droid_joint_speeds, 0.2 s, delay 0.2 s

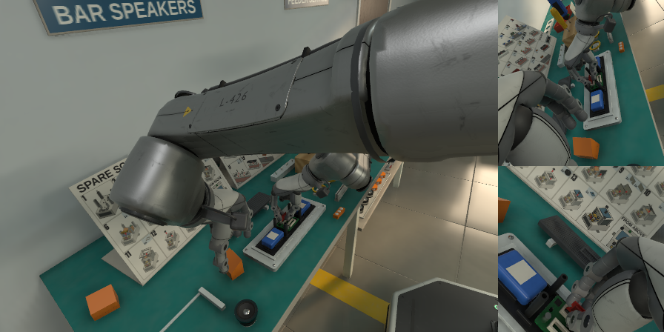R joints 66 5 -87 85 21 -81 98, 601 196 50, 9 2 -100, 99 10 9, 3, tips 17 43 134, 26 62 135, 6 61 135, -11 47 60. L joints 84 89 -96 88 144 -63 -81, 566 486 218, 0 0 -100, -21 98 0, 66, tips 12 -10 134, 26 -92 135, 7 -92 135, -11 -44 71. Torso joints 705. Base. Camera 347 744 565, 48 -73 -49, -86 -49 -11

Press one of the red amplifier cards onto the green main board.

[0.00, 0.00, 0.00, 0.00, 0.00, 0.00, 0.00, 0.85, -0.003, -0.013, 0.000, 0.000, 0.006, 0.000, 0.000, 0.008, 0.000, 0.000, -0.013, 0.027, 0.00, 0.00, 0.00, 0.00, 0.00, 0.00, 0.00, 0.36, 0.000, 0.000, 0.000, 0.000, 0.000, 0.000, 0.000, 0.000, 0.000, 0.000, 0.000, 0.000, 0.000, 0.000, 0.000, 0.00]
